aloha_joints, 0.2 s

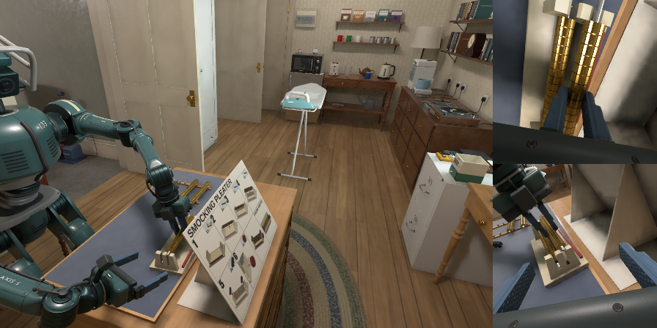R joints 78 32 -97 40 -6 62 -100, 663 -159 958, 27 92 -28, 96 -29 0, 110. L joints 91 -1 -104 40 -89 72 -41, 649 30 920, 24 2 -97, 97 10 24, 20. Torso joints 385. Base. Camera 1064 -587 1534, -27 85 -45, 95 32 2
[1.589, -0.020, -1.816, 0.703, -1.554, 1.258, -0.724, 0.18, 1.362, 0.554, -1.698, 0.706, -0.103, 1.077, -1.751, 1.00, 0.385, 0.000, 0.000, 0.000]

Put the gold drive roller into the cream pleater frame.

[1.582, -0.021, -1.819, 0.700, -1.558, 1.251, -0.723, 0.00, 1.362, 0.556, -1.698, 0.709, -0.103, 1.076, -1.752, 1.00, 0.385, 0.000, 0.000, 0.000]
